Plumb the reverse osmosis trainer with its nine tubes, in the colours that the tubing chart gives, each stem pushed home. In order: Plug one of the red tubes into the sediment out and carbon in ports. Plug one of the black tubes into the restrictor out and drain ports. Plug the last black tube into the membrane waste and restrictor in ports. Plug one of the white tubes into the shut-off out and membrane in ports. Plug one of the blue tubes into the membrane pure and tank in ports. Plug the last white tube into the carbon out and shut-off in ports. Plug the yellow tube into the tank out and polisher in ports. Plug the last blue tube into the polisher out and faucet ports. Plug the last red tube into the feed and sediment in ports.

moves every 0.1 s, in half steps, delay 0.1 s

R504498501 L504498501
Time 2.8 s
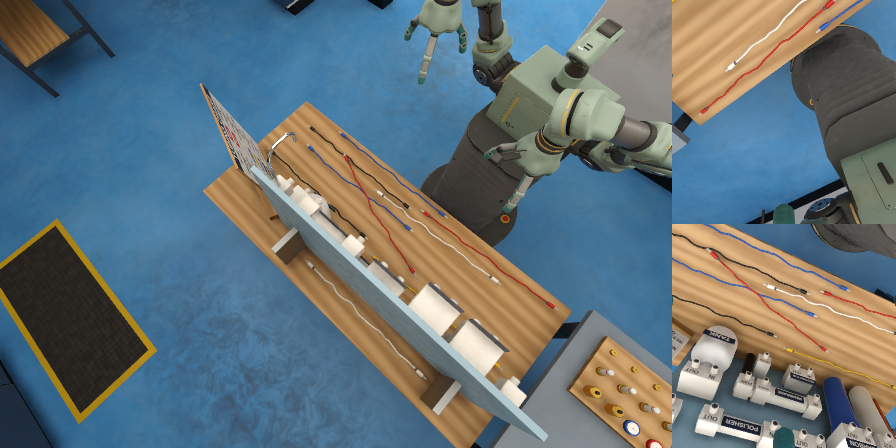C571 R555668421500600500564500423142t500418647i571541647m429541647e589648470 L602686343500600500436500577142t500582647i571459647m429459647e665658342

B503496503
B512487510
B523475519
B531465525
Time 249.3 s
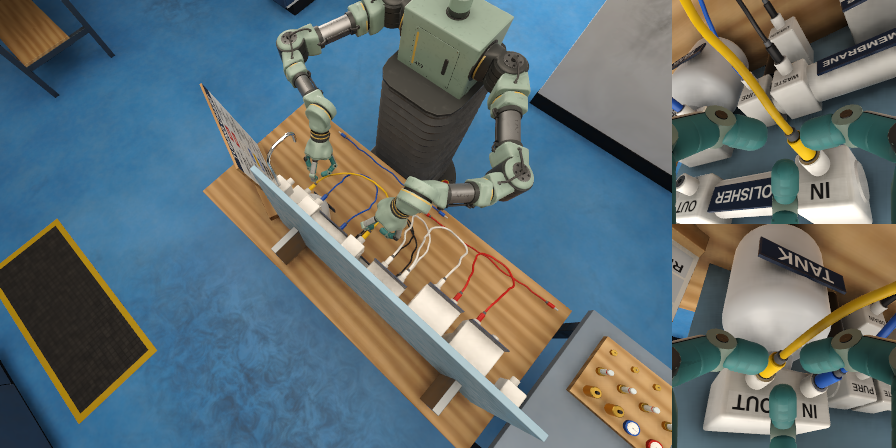C571 R475765390485588455568476431024t500481632i517510633m482510633e456713482 L525736332467594499571524434024t500520632i517490633m483491633e611701350

R513516590507548496500 L581538554498454493500
R511526586507550496500 L577550555498452493500
R514534586507550496500 L573558560498452493500
R517540586506550494500 L572566564500452494500
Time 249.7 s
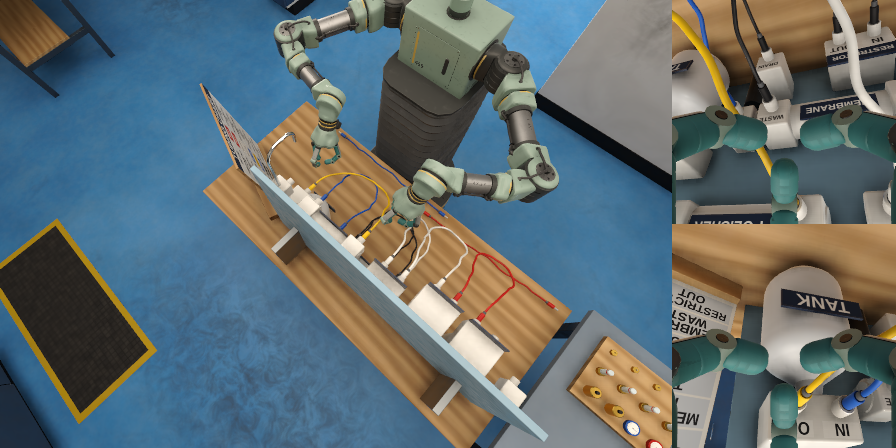C571 R477768404477590463548478415024t500481632i517510633m482510633e455710486 L538743339471595489586521454023t500520632i517490633m483491633e624702349

R521544587506548494500 L569572570500452494500
R524548587506548494500 L567578571500450494500
R525552589507550496500 L565582571498450493500
R525554589507550496500 L563586570498450493500
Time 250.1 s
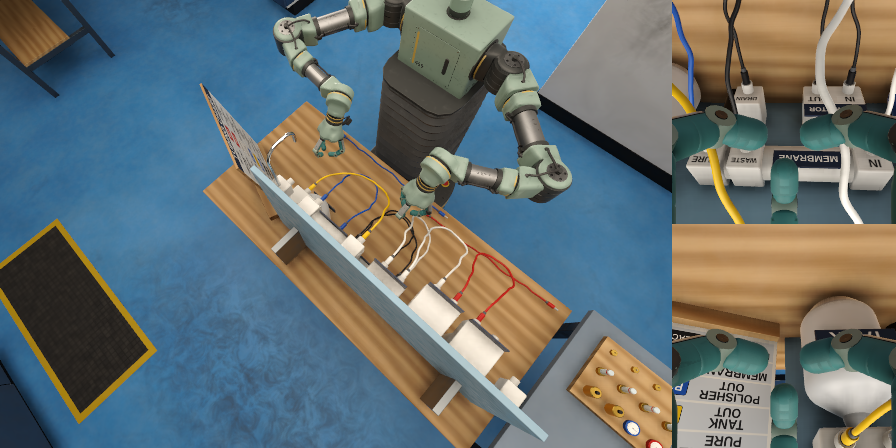C571 R480776418471592473523479405024t500481632i517510633m482510633e454711488 L549755349478596482596518478023t500520632i517490633m483491633e631704350

R525556586507550496500 L560590567498450493500
R525556586507550496500 L562594563498452493500
R525556583507550496500 L563594559498452493500
R525556583507550496500 L564594554498450493500
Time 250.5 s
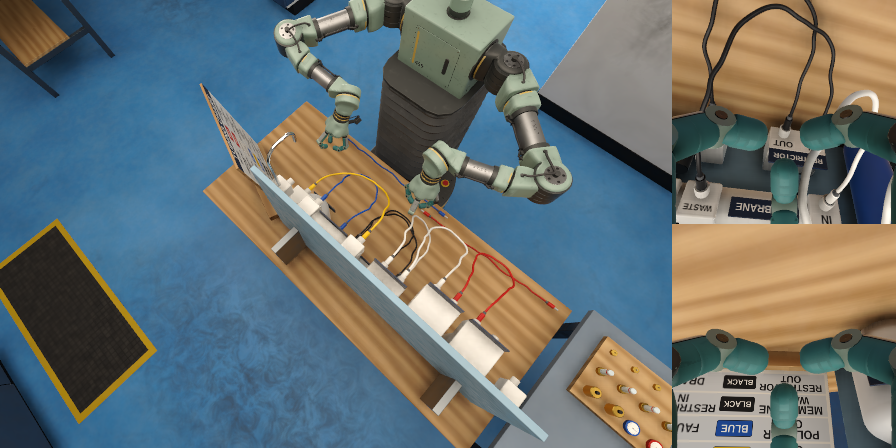C571 R484785431467593484496482402024t500481632i517510633m482510633e454712488 L559770359487596476599514504023t500520632i517490633m483491633e633708350

R524556582507550496500 L566596550500450494500
R524558582507550496500e503536500 L567596546497450494500
R522558580507548496500 L570596540497450494500
R525558580506548494500 L574594536497450494500
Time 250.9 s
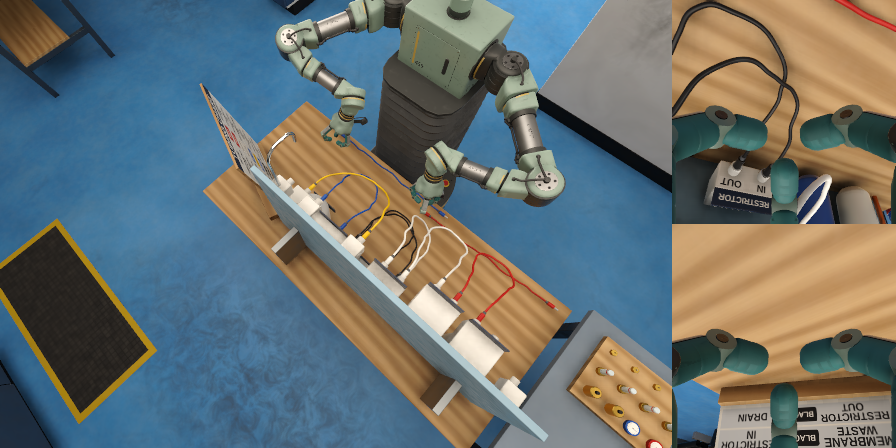C571 R487795444467594497470486406024t500481632i517510633m482510633e455717487 L570786366497596473595511530023t500520632i517490633m483491633e632715350

R525556580506548494500 L578590531499450496500
R524556579506548497500 L581588526500450494500
R524556579506546497500 L584586523500450494500
R522554575506544497500 L581582517498452493500
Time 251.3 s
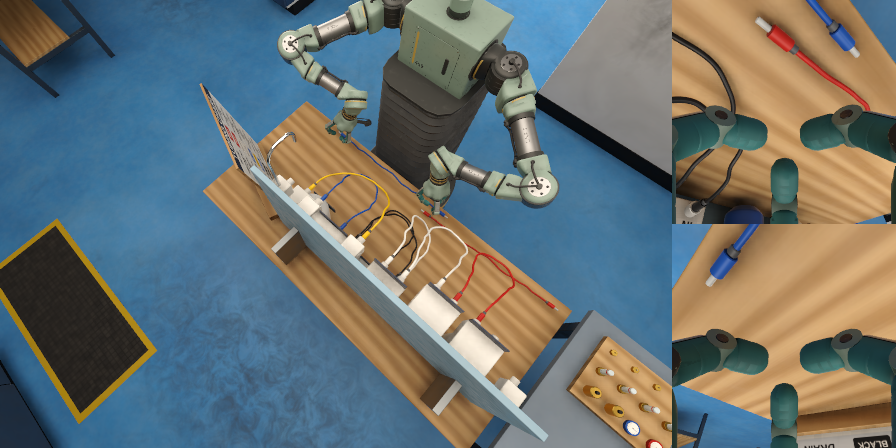C571 R491804456470595508446490416024t500481632i517510633m482510633e455723489 L582800369508596473583509555023t500520632i517490633m483491633e636723351

R521550570504540496500 L575576514497456494500
R516538555504532496500 L558558512499464496500
R512524537503520497500 L537536508
hold
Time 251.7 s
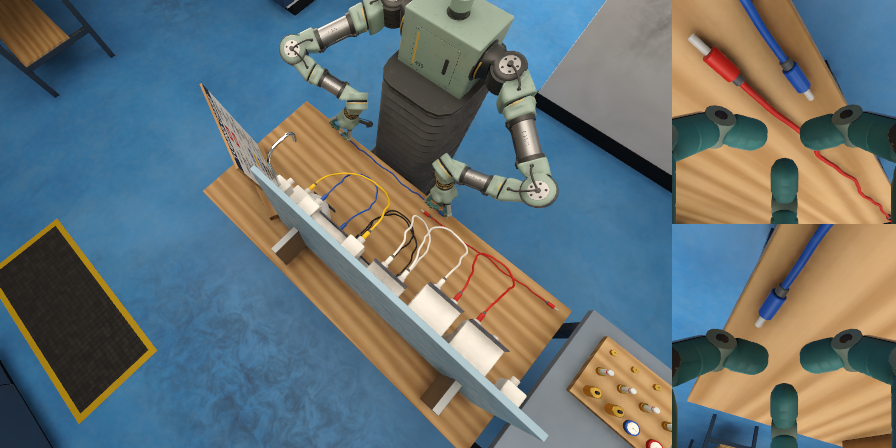C571 R494811466474595515431493428024t500481632i517510633m482510633e455728492 L593811371516596475570507571023t500520632i517490633m483491633e640729353

hold
hold
R500498503
hold
R500510503 L501510504503500503500
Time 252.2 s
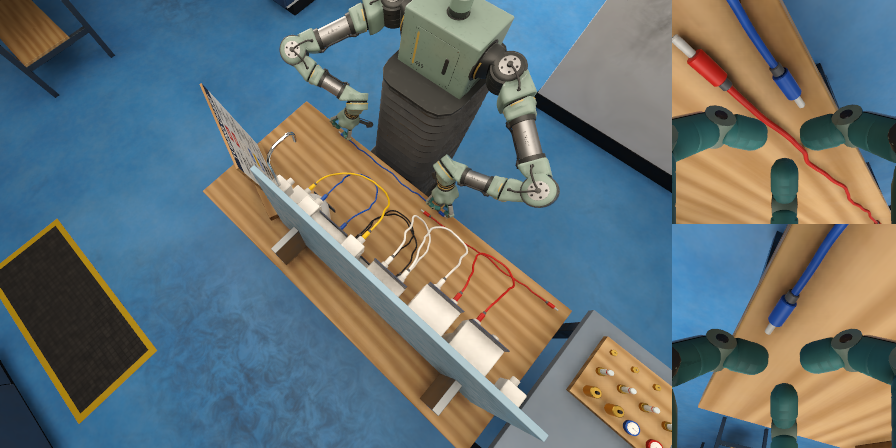C571 R495812466475595516430493429024t500481632i517510633m482510633e455729492 L593812371516595475569507572023t500520632i517490633m483491633e640729353

R501534501 L501536504507500507500
R501558501500498500500 L501560504509500511500
R501572501 L500572503509502511500
R500568503 L501570504
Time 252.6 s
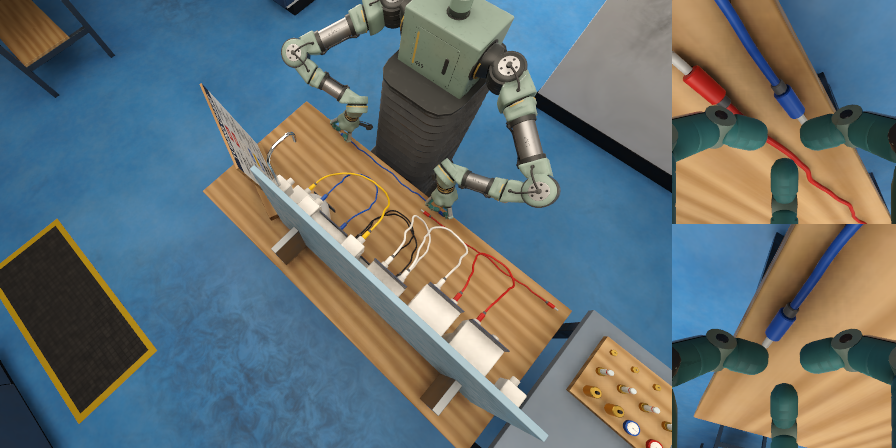C571 R495819466474595516431493428024t500481632i517510633m482510633e457734493 L593819372512597479569507572023t500520632i517490633m483491633e643733355

R501556504 L500556503
R500538503 L500538503
hold
hold
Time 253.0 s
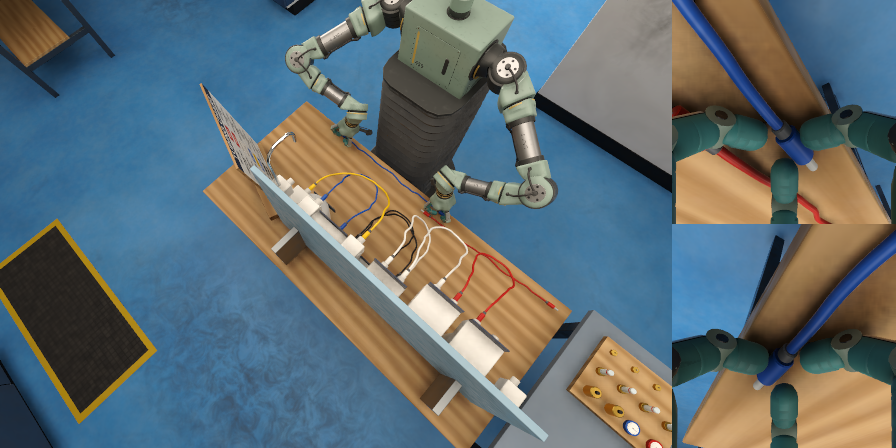C571 R495826466474595515431493428023t500481632i516509631m482510633e458740494 L593827372510597480569507572023t500520632i516490631m483491633e643737356

hold
Ri502501502 Li502500502
Ri503501503
Lt500501501i503500503
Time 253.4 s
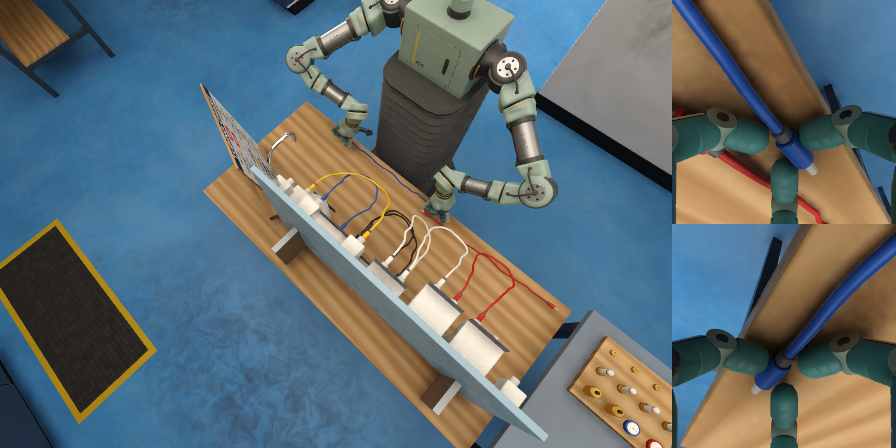C571 R495826466475596515431493428022t500481632i515509631m482510633e458740494 L593827372510598480569507572022t500519632i516490631m483491633e643737356

Rt500505500i498498502m504497500 Lt500496501i498502502m505502500
hold
Rm504497500 Lt500496501m505502500
Rt500501499i500499500m503498498 Lt500502500m499500499
Rt500506496i494495496m509494493 Lt500496497i496503497m506505495
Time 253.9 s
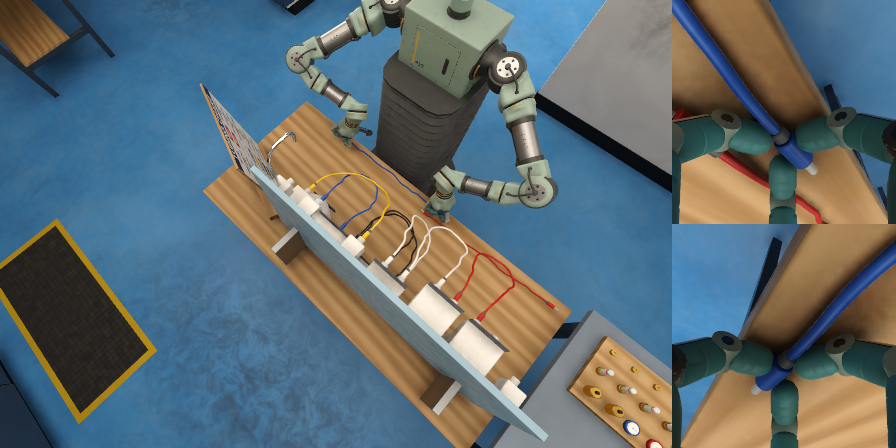C571 R495826466475596515431493428017t500484633i513508631m485509634e458740494 L593827372510598481569507572017t500517633i513491632m487491633e643737356

Rt500511492i488492490m515491487 Lt500491494i490507492m512509490
Rt500512491i486491489m516490486 Lt500487492i486509489m517511487
Rt500512493i490492492m511490490 L501500501500500500500
Rt500512493i489492492m508490492 Lt500488494i488508491
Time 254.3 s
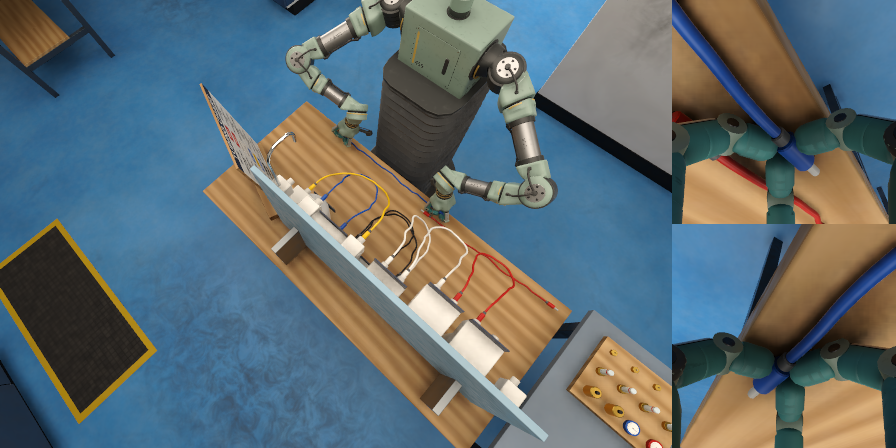C571 R495827466475596515431493428009t500485631i509508629m494509629e458740494 L593827372510598481569507572009t500516630i509493629m494492629e643737356

Rt500513493i489491492m508489492
R500494503i488491491m509489491 L500494500t500488494i488509491
R500486503t500514492 L500486500
R500476503 L501476499
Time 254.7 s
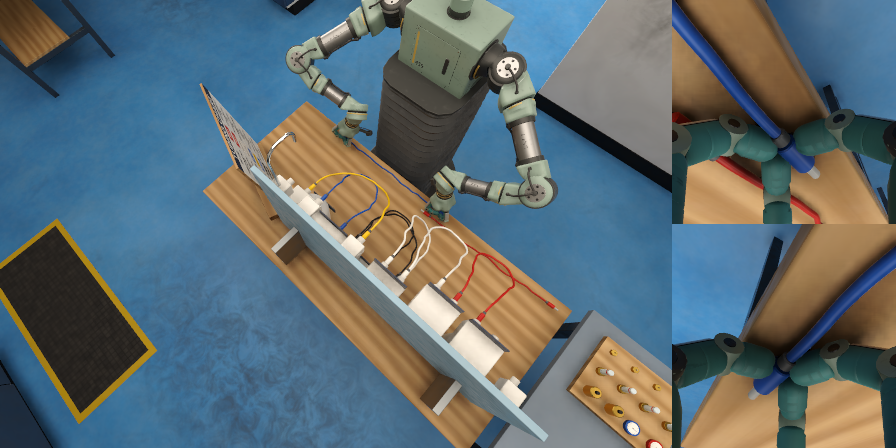C571 R495826466475595515431493428009t500485632i509508630m495509630e458740494 L593827372510598481569507572009t500515631i509493630m495491630e643737356

R500462503t500511495i491492494m505490494 L503462500t500490496i492507494m506509494
R499452504 L504452501
R499442504t500511494i490492493m506490493 L504442501t500490495i491507493
R499448504t500513492i488491491m508489491 L503446500t500488493i489508491m508511491
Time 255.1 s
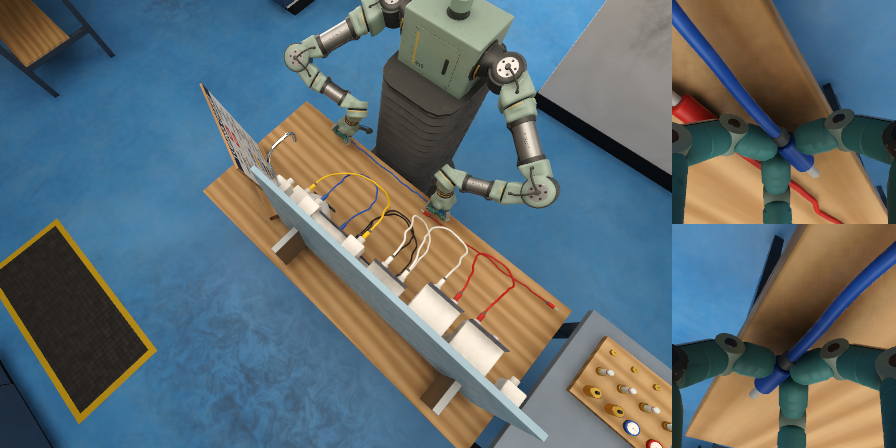C571 R495821467474595515431493428009t500485633i509508631m495510630e457735493 L593822372510598481569507572009t500515632i509493630m495491630e645733356

R499464504t500515491i487490489m509488489 Lt500487492i487509489m510512489
Rt500515490i486489488m510487488 Lt500486492i487510489
hold
hold
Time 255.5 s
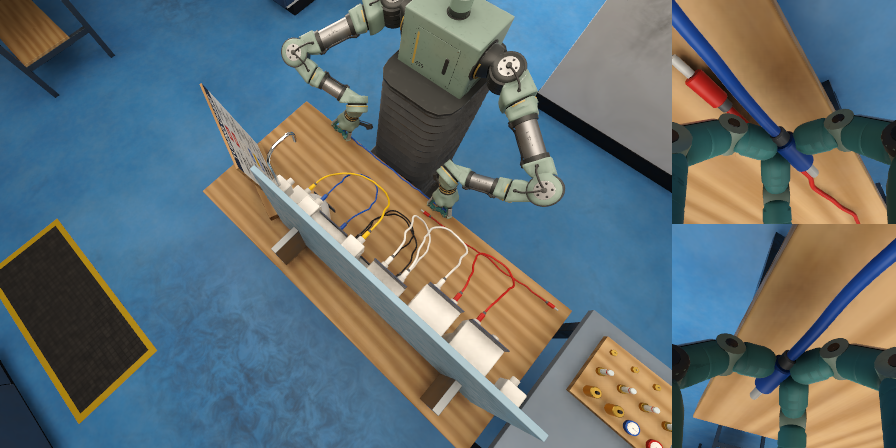C571 R494816467474595515431493428008t500486632i509508631m496510631e456732493 L593816372510598481569507572009t500515631i509493630m495491630e645731355

L503496500
hold
R496488496500496500500e497496506 L499480496500504500500
R487468485497486500500 L493450487503512500500
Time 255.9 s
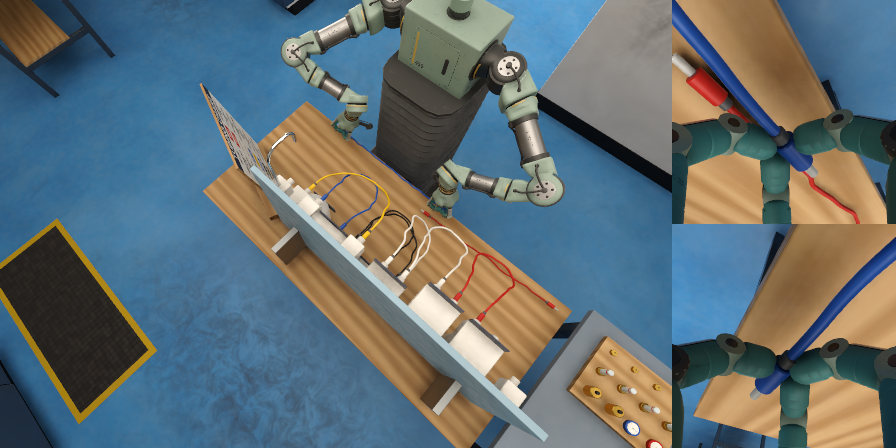C571 R494815467474595515431493428008t500486632i509508631m496510630e456732493 L593816372510598481569507572009t500515632i510493631m496491630e646731355

R476444471496478499500 L484414479504522501500
R468424458494470497500 L476386473506530500500
R463410450493466496500 L470368474507534501500
R462402444493462496500 L464358476507536501500
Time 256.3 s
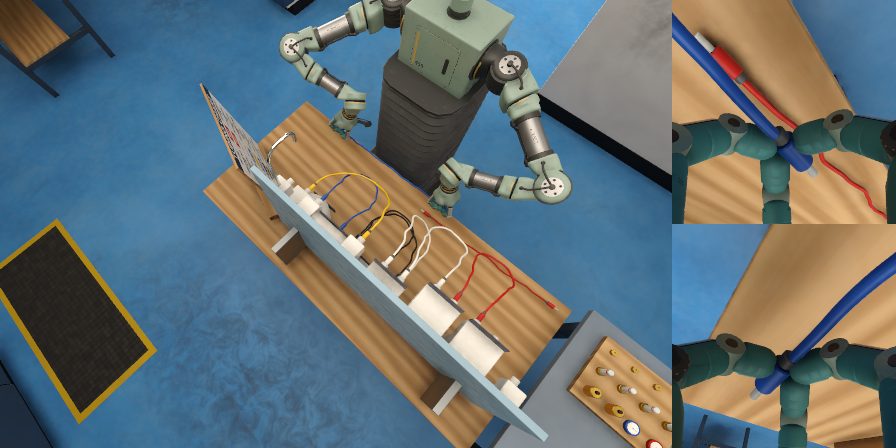C571 R491807462474596511439492421008t500486632i509508631m496510630e454724495 L590804369508598482577506564009t500515632i509492631m496491631e648722354

R462398441493460496500 L457354484506538503500
R465396438491460497500t500514492i488490490m508488491 L452354489504540504500
R467396437491458497500t500511493i490492492m505490493 L442358499503542506500
R468396435491456497500 L431364505502542507500
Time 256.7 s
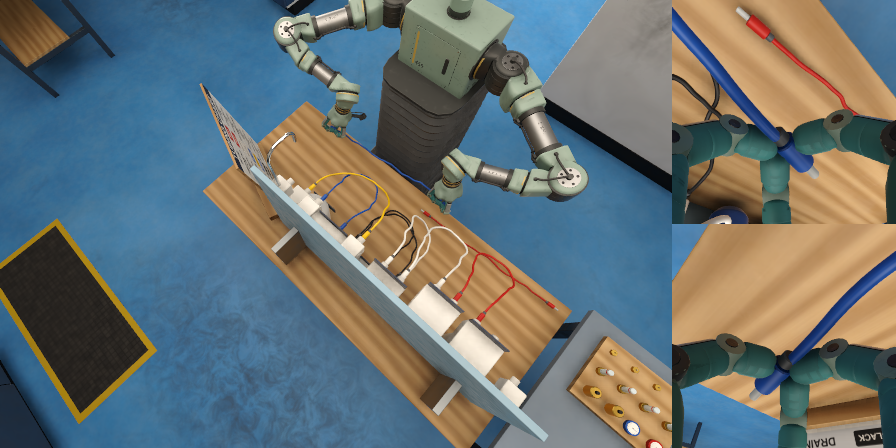C571 R485792452475597501457490410008t500486633i508508631m496510631e452712498 L583782366502599484588506547008t500515632i509492631m496491630e647710353

R469398434493454496500 L421372512500544508500t500486492i487510488m510512488
R471398433491452494500e497458520 L410382518497546511500
R472402431490450496500e497470520 L400392523496548513500t500489494i491508492m506510492
R475406428490450496500 L391402526496550513500t500490495i491508493m506510493
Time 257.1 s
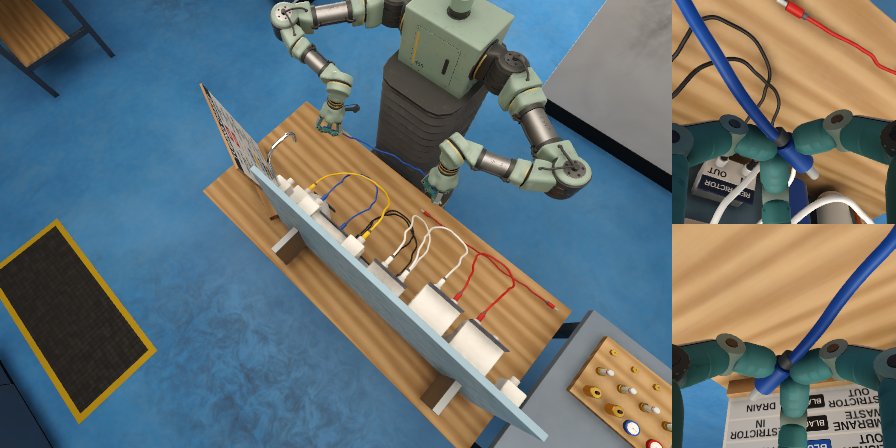C571 R480776441478597491480487403008t500486633i508508631m496510631e451704501 L571762367493599484596510524008t500514632i509492631m496491630e638701351

R476414427490448496500 L386414523496550513500
R478418423490448496500 L381422519497552511500
R480424420490448496500 L377432514499552510500
R482430415489448495500 L374442509500552508500
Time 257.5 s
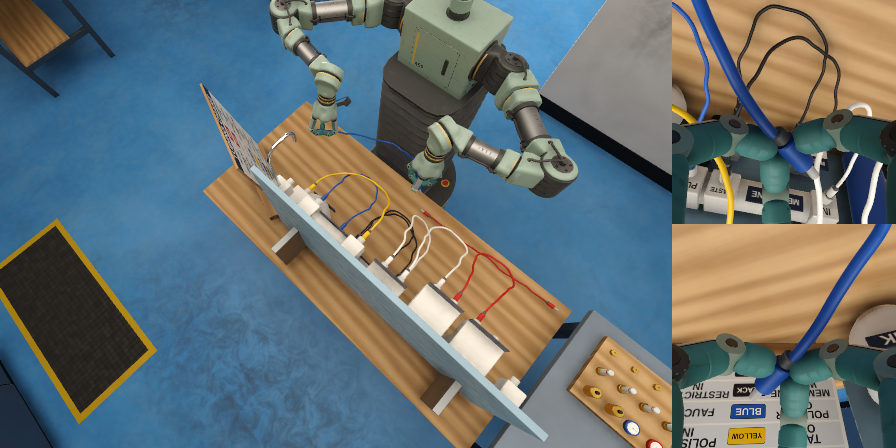C571 R476763429484597481507482402008t500486633i508508631m496510631e452701501 L552749370483598486599517497008t500515632i509492631m496491631e624696350

R482436413489448495500 L370450505503550508500
R485440410489448495500 L367460499504550507500
R486444405490448496500 L366470495504550507500
R490448401490448496500 L363480492504552507500t500488493i489509491m508511491
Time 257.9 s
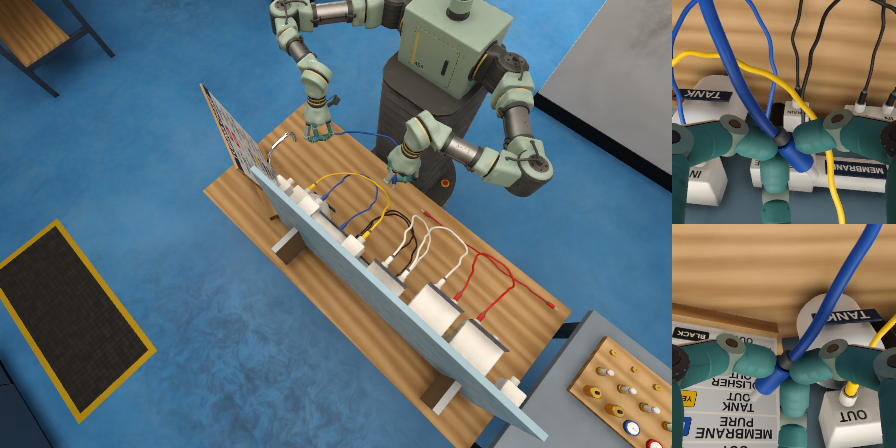C571 R473753415494596472534476409008t500486633i508508631m496510631e453702495 L531741371477597493593520470008t500515632i509492631m496491631e608696351

R491452397490448496500 L361490488503552508500t500487492i488510489m509512489
R491456391489448495500 L357498484502550510500t500485491i486511488m511513488
R487460390490452496500 L357506478500548508500
R483466389490456496500 L358510471500544508500
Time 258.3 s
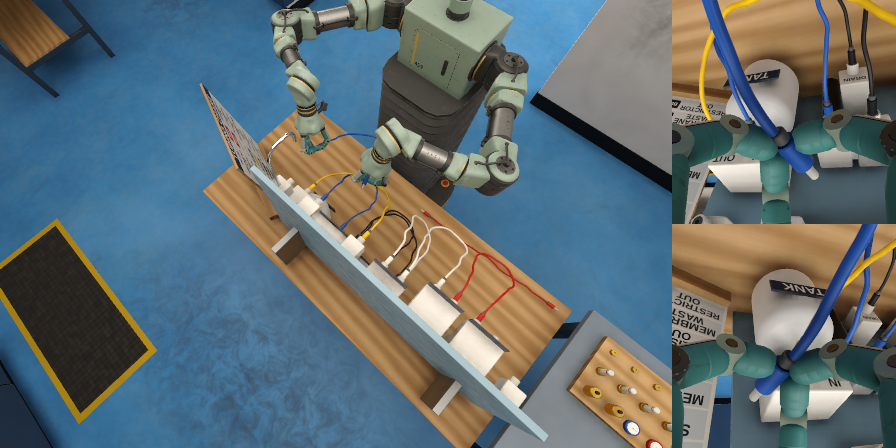C571 R471746398505594468557471423008t500486633i508508631m496510631e456703483 L509740369473596502581524446008t500514632i508492631m496491631e589701355

R479472398491464497500t500512493i490491491m506489492 L376512466499534507500
R475480417493474499500t500513492i488490490m508488491 L403510465500524506500
R478488445t500515491i487489488m509487489 L439506471
R488492472t500515490i486489487m510487488 L469502481497506503500
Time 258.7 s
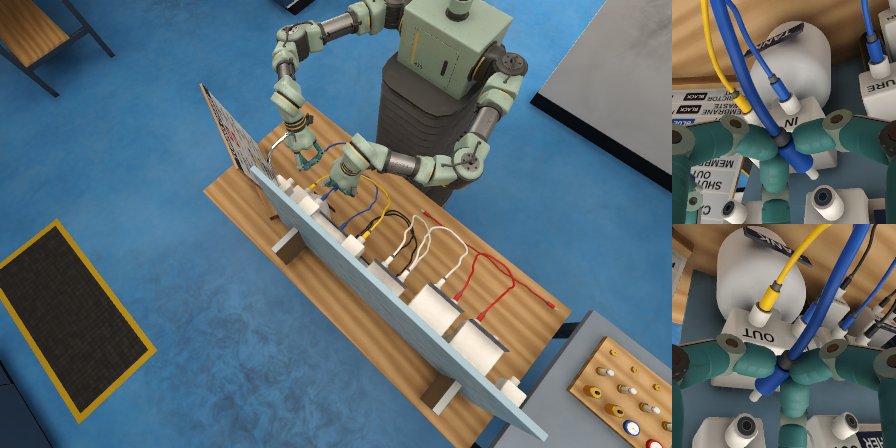C571 R467742382513593466570467436008t500486633i508508631m496510631e462704470 L489742364471595509569527433008t500514632i508493631m496491631e574705362

hold
Rt500512493i490491491m506489492 Lt500488494i490508492m507511492
Ri490492492m505489493 Lt500489494i491508492m506510492
hold
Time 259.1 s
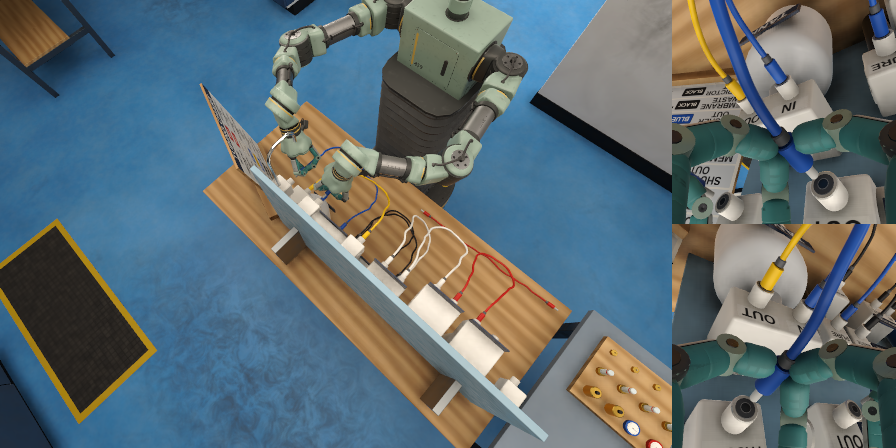C571 R466742380513593465571467438008t500486633i508508631m496510631e463704469 L486742363470595508567527431008t500515633i508493631m496491631e572705363

Lt500488493
hold
hold
R504496501 L506496503
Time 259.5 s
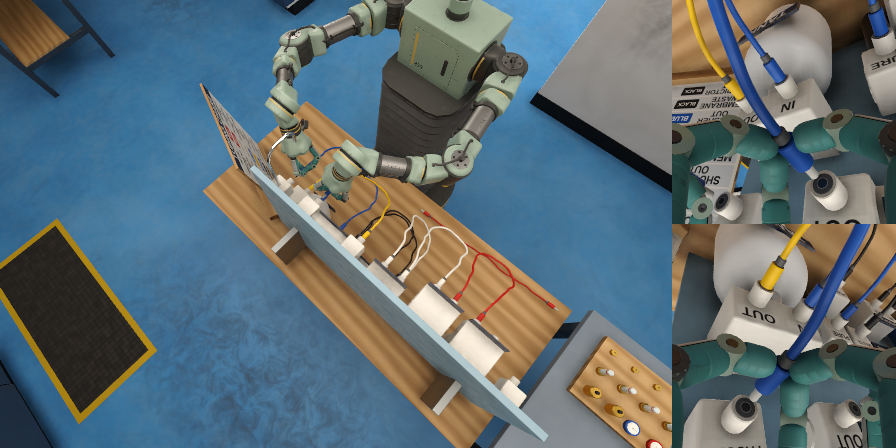C571 R466742379513593465571467438008t500486633i508508632m496510631e463704469 L486742362470595508567527431008t500515633i508493631m496491631e572705363

L507496501
hold
R503496500
hold
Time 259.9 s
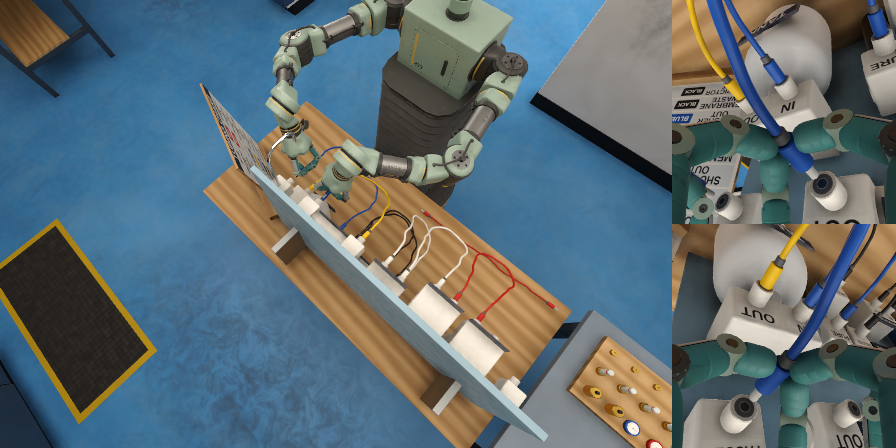C571 R466742379513593465571467438008t500486633i508508632m496510631e463704468 L487742362470595508567527431008t500515633i508493631m496491631e573705363

hold
hold
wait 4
R497498497 L497496497
R491498494 L493496493501500499500
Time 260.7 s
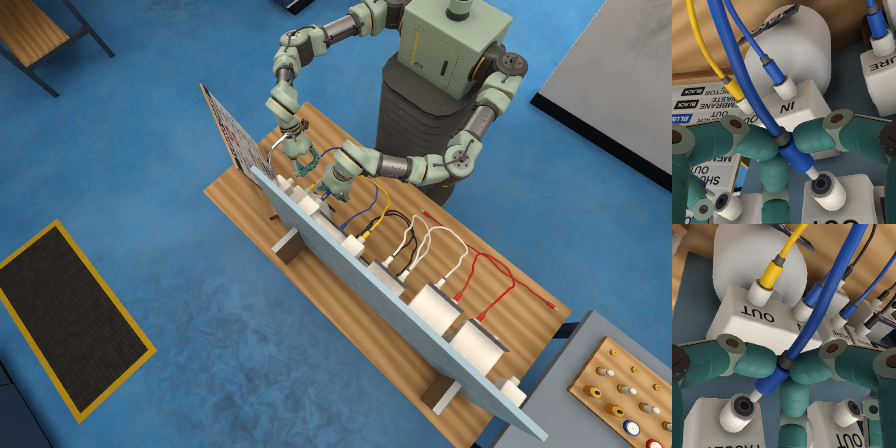C571 R466741379513593465571467438008t500486633i508508632m496510631e463704468 L487742362470595508567527431008t500515633i508493631m496491631e572705363

R490498490501500499500 L491496492
R491496492 L493498493
R493496493 L491498494
R493496493 L493496493
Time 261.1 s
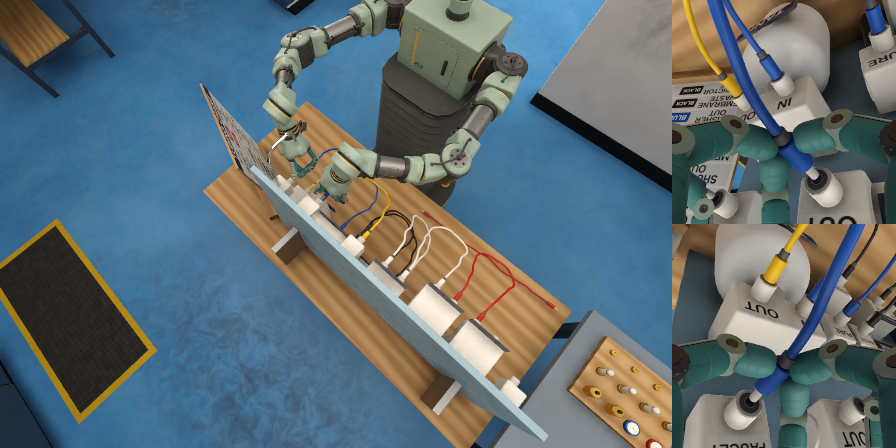C571 R464742377514593466571467438008t500486633i508508632m496510631e464703466 L485742361471595509567527431008t500515633i508493631m496491631e570705365

hold
hold
hold
hold
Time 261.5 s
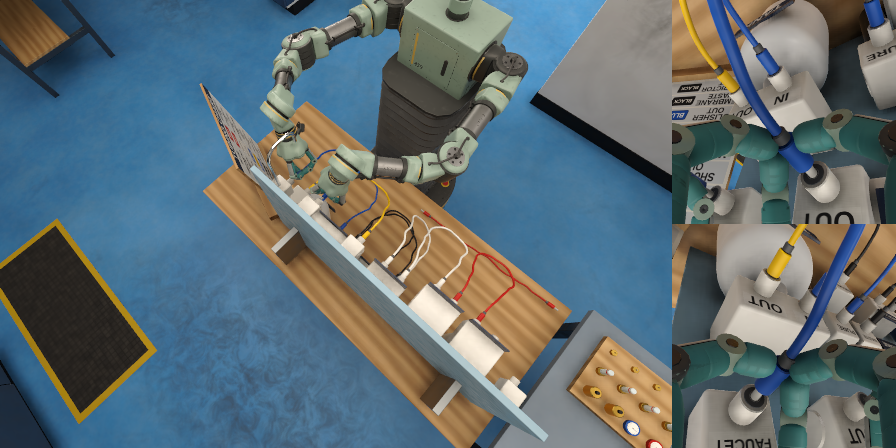C571 R463742376514593466571467438008t500486633i508508632m496510631e465703465 L484742360471595509567527431008t500515633i508493631m496491631e569704365

hold
hold
R497496497 L497498497
R493496493 L494498492
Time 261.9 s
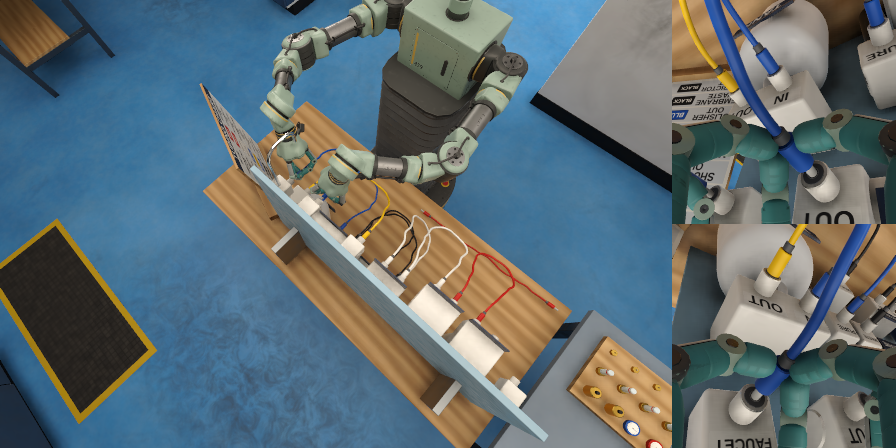C571 R463742376514593466571467438008t500486633i508508632m496510631e465703465 L484742360471595509567527431008t500515633i508493631m496491631e569704366

R491496489 L491498489
R489498489499500501500i489491491m506489492 L490498487499500501500i489509491m507511491
R490498487496500504500t500514492i488490489m508488490 L490498487494498506500t500486492i488510490m509512490
R490498490493502507500t500515490i486489487m510487488 L491498489490496510500t500485490i486511488m510513488
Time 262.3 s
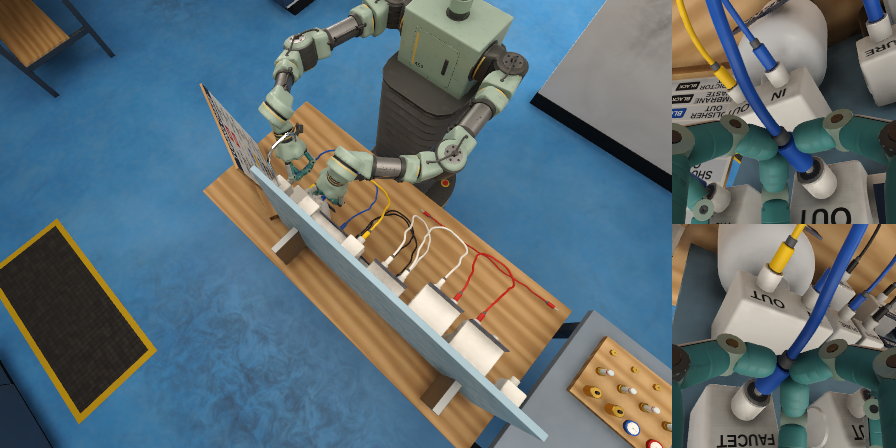C571 R462741375514593466571467438008t500486633i508508632m496510631e466703463 L483742359471595508567527431008t500515633i509493631m497491631e567704367

R490498490489504509500t500516490 L491498489487494513500t500484490i485511487m511513488
R489498489489506509500 L491498489487494513500m510513487
R489498489496504504500i485489486m510487487 L491498489493496507500
R491498492501500499500 L494498492500500500500
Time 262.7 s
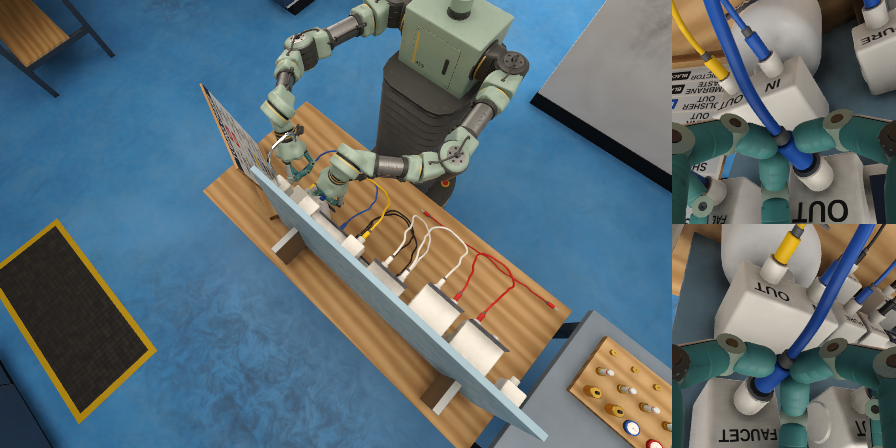C571 R461741374509592461571466438008t500486633i509508632m497510631e466704464 L482742357465594502567527431008t500515633i509493632m497491631e569706365

hold
hold
R499498499 L501498499
R501498504 L504498501
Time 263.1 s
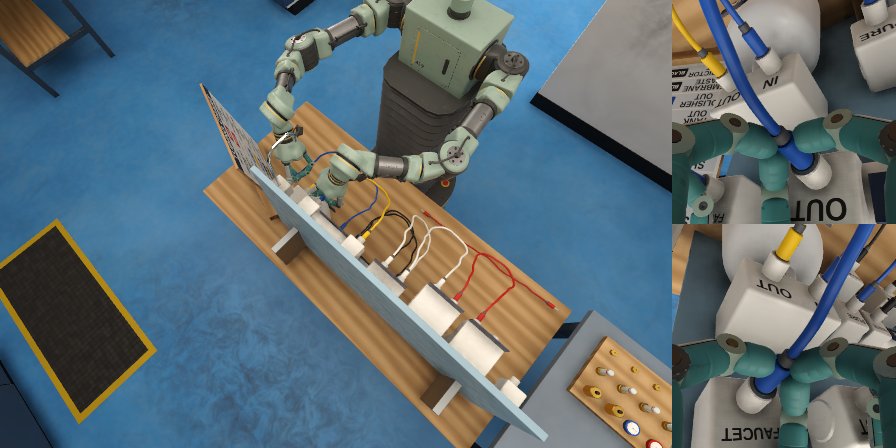C571 R461741374511592462571466438008t500486633i509508632m497510631e466704463 L481742357465594503567527431008t500515633i509493632m498491631e569706366

R503498506 L506498503
hold
hold
hold
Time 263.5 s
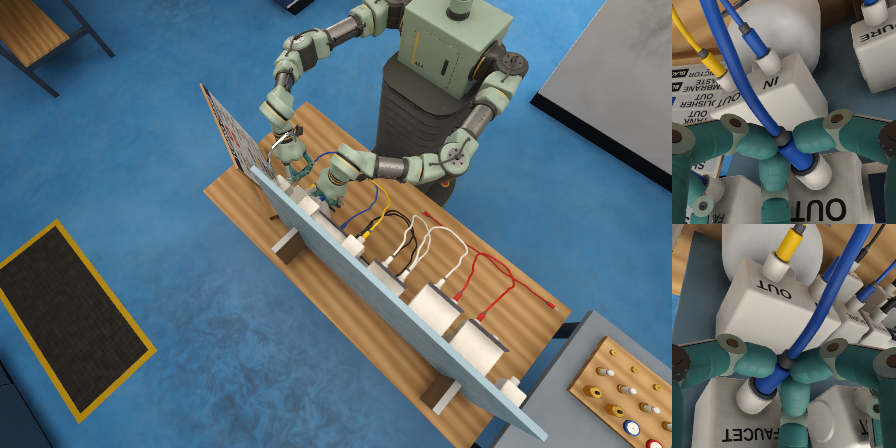C571 R461742374511592462571466438008t500486633i509508632m497510631e465704464 L482742357465594503568527431008t500515633i509493632m497491631e570706365

hold
Rt500514491i487490488m510490489 Lt500486491i487510489m510510489
R501496501t500506495i495494494m502495495 L501498501t500493495i495505494m502504495
Rt500497498i505500499m492501500 Lt500502499i505500500m491498500
Rt500494500i509502501m488503502 Lt500505500i509498501m488496502
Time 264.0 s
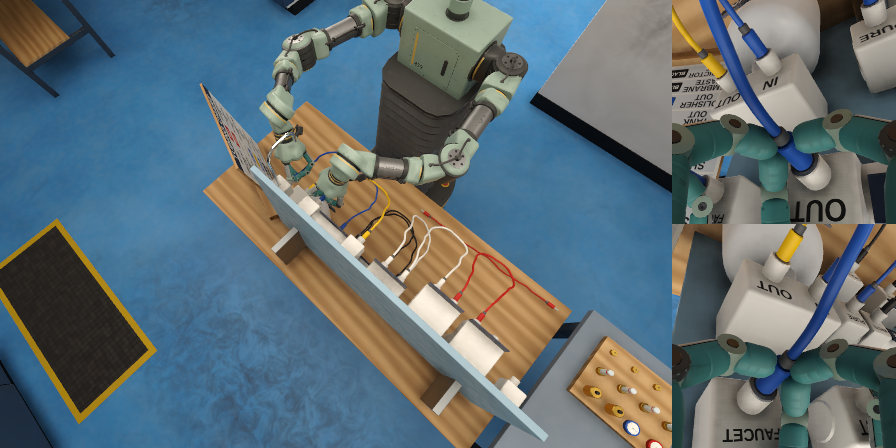C571 R461742374511592462571466438009t500485632i509508631m496510630e465704464 L482742357465594503568527431010t500515633i509492631m496490630e570706365

Rt500494500i510502502m487503502 Lt500505500i510498502m488497502
Ri509502502m490499502 Lt500505500i509498502m490500502
R503498503t500499500i504501501m495499501 Lt500502500i504499501m494501501
Ri500501500m496498501 Lt500500499i500499500m495501501
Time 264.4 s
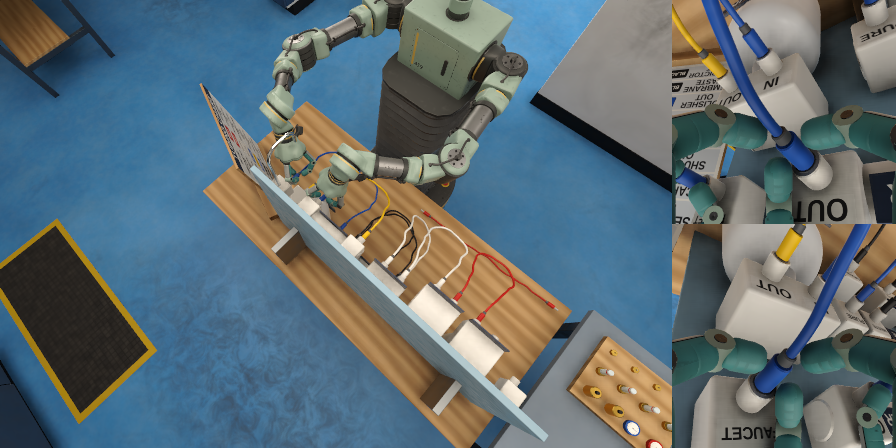C571 R461741374511592462571466438025t500479632i519510633m484512632e465704464 L482742358465594503567527431025t500521633i519490633m485489632e570706365

R500496503i498500500m497497501 L504496499t500499500i498500500m495502501
R500490506 L506490500
R502480513m496497501 L513478501
R502470521m497497501 L520466505m496503501
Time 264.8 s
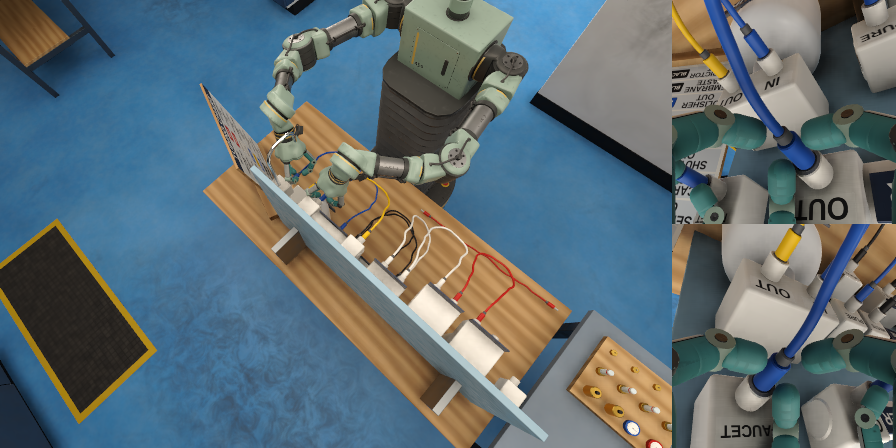C571 R461740375510592462571466438024t500480632i517510633m482510633e465703465 L482741358465594503567527431025t500520633i517490633m483489632e570705365

R506468540503504500500 L538460515500494500500
R511474569503512500500m501500500 L564456532500486497500m500501500
R513498596504524501500m502501499 L587466545500474497500m502499500
R507530613506534503500 L600482552500464494500
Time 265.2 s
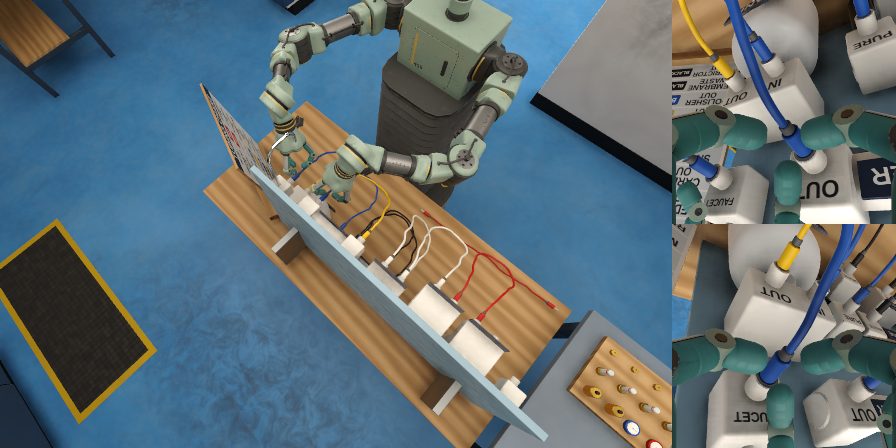C571 R462737383508592463567467434024t500480632i517510633m481509633e460701473 L490735361466594500572526435025t500520633i517490633m481491633e578701360

R503556620507542501500m501501500 L604500557500456494500
R499574619507544501500 L605516555500452492500
R497580617510546501500 L604526554500452492500m501500500
R499580616510546501500 L605532555500452492500
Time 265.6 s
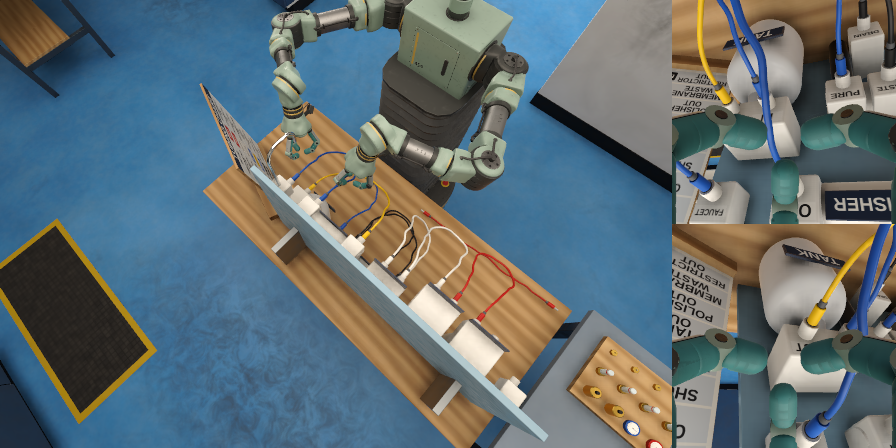C571 R461747401498594465551471419024t500480632i517510633m482510633e453704491 L506736369470595491586523454024t500520633i517490633m482490633e590696355

R500578617510546501500 L605536558498450493500e549478487
R503578620511546503500 L606540561498450493500
R505576622510546504500 L604548562498450493500
R506574620510546504500 L598556562498450493500
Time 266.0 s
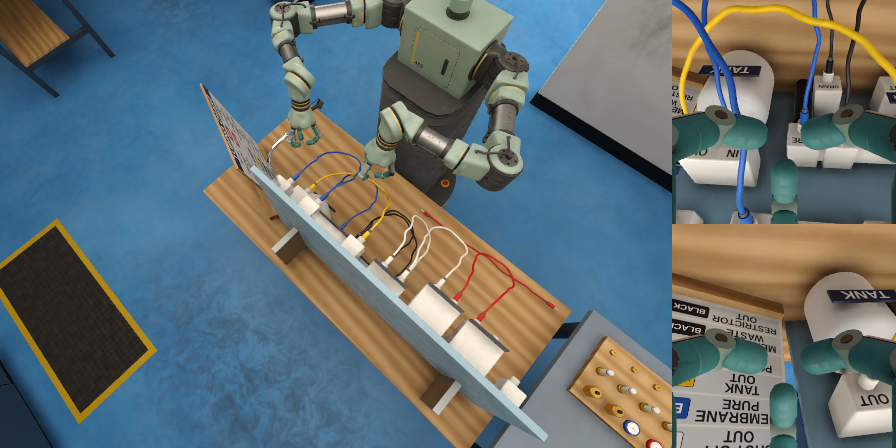C571 R461760420489595472529476407024t500480632i517510633m482510633e451707505 L522743377476596483596520479024t500520633i517490633m483490633e598692354

R505574619510548504500 L593566562500450492500
R505574619511548503500 L586574561500450492500
R503576617511548503500 L579584560500450492500
R503576615509546503500 L572590556498450493500
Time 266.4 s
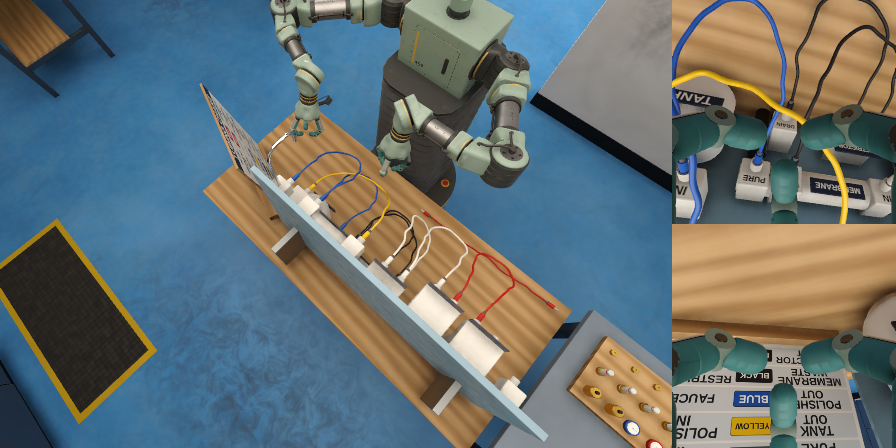C571 R461772439481596481504481402024t500480632i517510633m482510633e450710516 L536754386485596477599516505024t500520633i517490633m483490633e597689354

R503578615509546503500 L564598551498450493500e451534508
R503578615510546504500 L559604549498450493500
R503578615510548504500 L553608543498450493500
R503576612510548504500 L549612539500450494500
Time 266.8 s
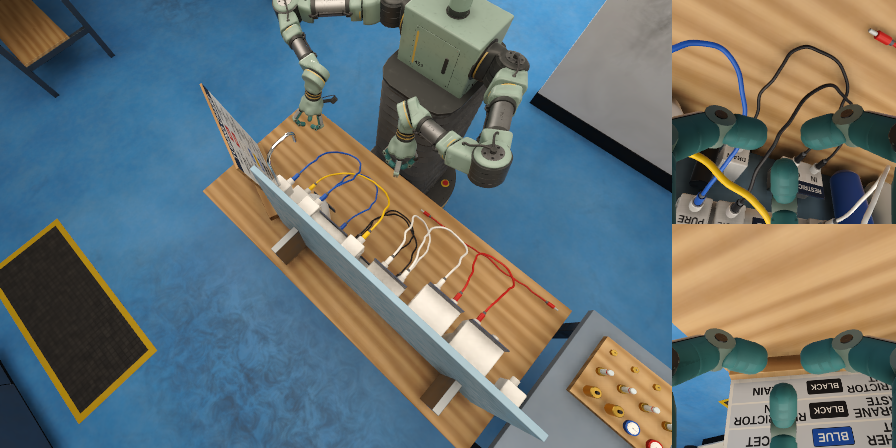C571 R461785457476597491480486403024t500480632i517510633m482510633e451715527 L546771394496596473594512531024t500520633i517490633m483490633e589694356

R503576612510548504500 L547616535500450494500
R503576612510548504500 L544620529500450494500e459590510
R504576610509546503500 L543622525498452493500e468596510
R504576610509546503500 L538624521498452493500e476606513
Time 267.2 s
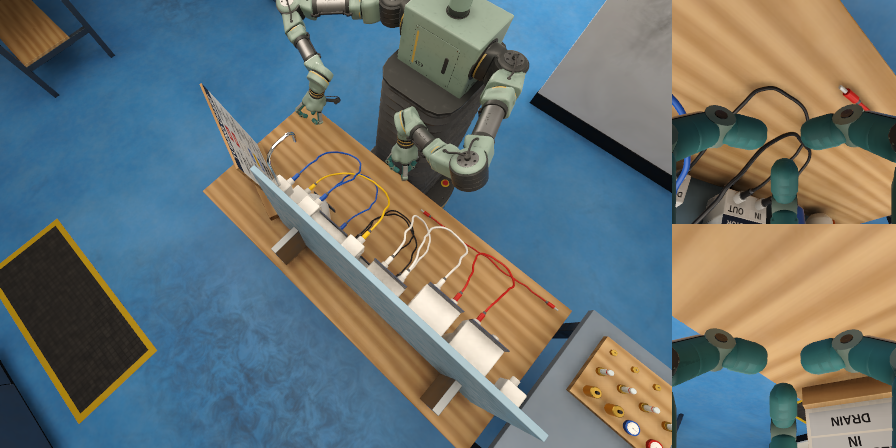C571 R461797475473596503455490411024t500480632i517510633m482510633e454720536 L553789399507596473583510555024t500520633i517490633m483490633e581706358

R503572606509544503500 L537620519498454493500e485602513
R503566598507540504500 L533608515498456493500e493594513
R502550575506530503500 L526584511499466496500
R504532548 L517552508
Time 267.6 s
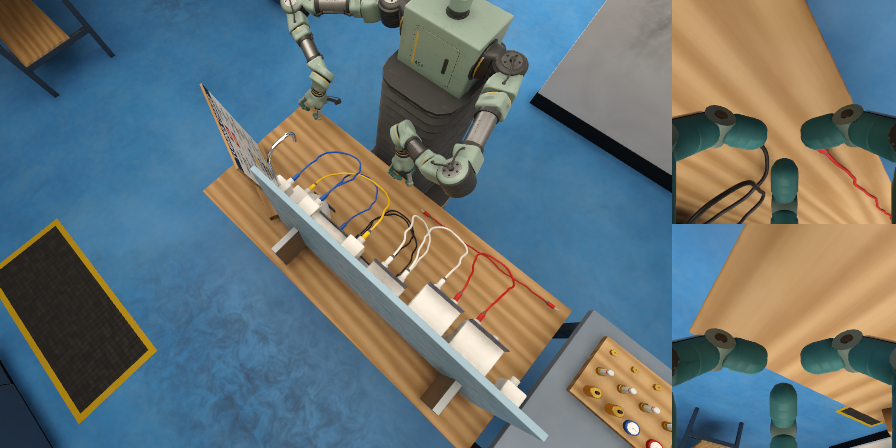C571 R462809490474596512437493423024t500480632i517510633m482510633e456723544 L558807401517595475568507573024t500520633i517490633m483490633e579721360

R503512523501508501500
R503502508501504501500
L503500500
hold
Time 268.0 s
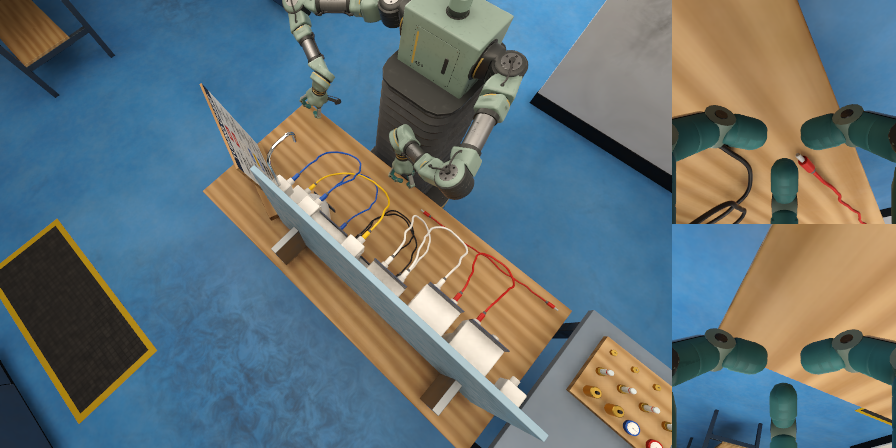C571 R462810493474595514434493425024t500480632i517510633m482510633e457724545 L559810402518595476565507576024t500520633i517490633m483490633e579724361

hold
hold
hold
L501498499
R503496497
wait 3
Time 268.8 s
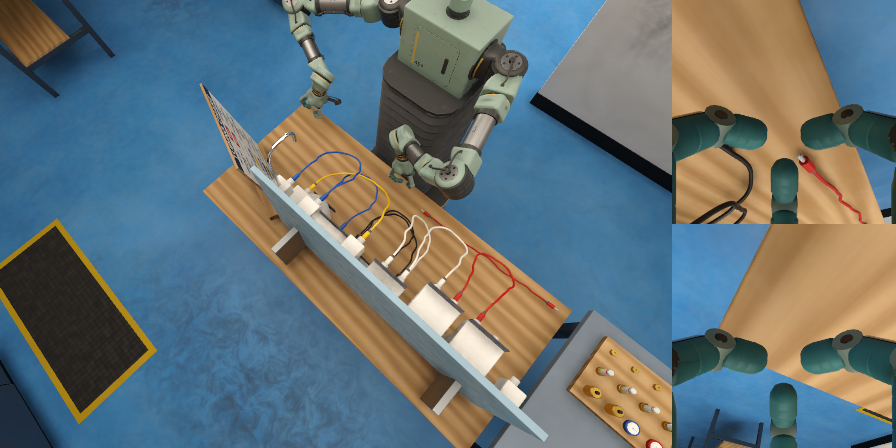C571 R462810493474595514434493425024t500480632i517510633m482510633e457724544 L559811401518595476565507576024t500520633i517490633m483490633e579724361

hold
B500501500
B500506500
B500513500
B500520500
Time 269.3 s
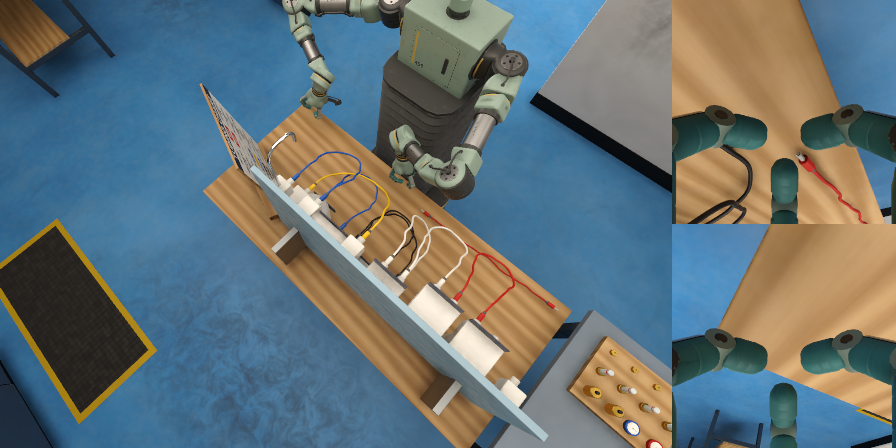C571 R463811492474595514434493425024t500480632i517510633m482510633e459724543 L560810400518595476565507576024t500520633i517490633m483490633e581724359

B500527500
B501534500
B501540500
B501545500
